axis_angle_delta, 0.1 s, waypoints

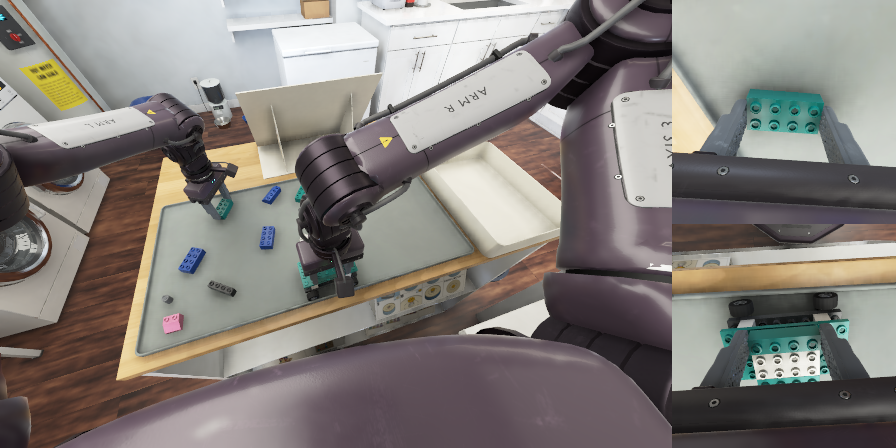R 320 -46 91, 0 0 -100, -13 99 0, 62. L 622 227 28, 0 0 -100, -93 36 0, 62. Base. Head -12 54. Camera 128 -15 539, 57 -12 -81, -21 -98 0

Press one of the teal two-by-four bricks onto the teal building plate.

right position: 0.1 0.0 -0.1; rotation: -0.76 0.64 0.11 0.1; gripper: 5.2
left position: 0.0 0.0 0.0; rotation: -0.56 -0.47 0.68 0.7; gripper: 2.4
base: 0.0 0.0 0.0
head: -0.7 0.0
